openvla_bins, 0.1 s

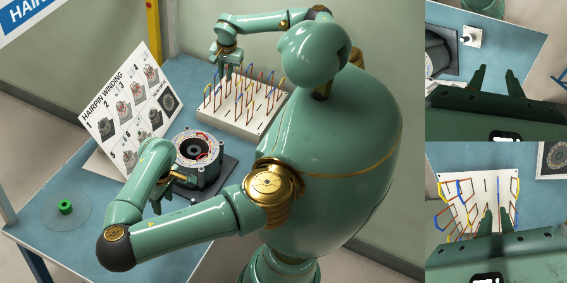R 45 -233 1756, -2 67 74, -95 -25 20, 18. L -135 169 1341, -1 67 74, -49 65 -59, 44. Base. Camera 1334, 2 -67 -74

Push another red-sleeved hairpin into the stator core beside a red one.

132 120 136 127 136 137 43 128 128 128 128 128 128 102 128 128 128
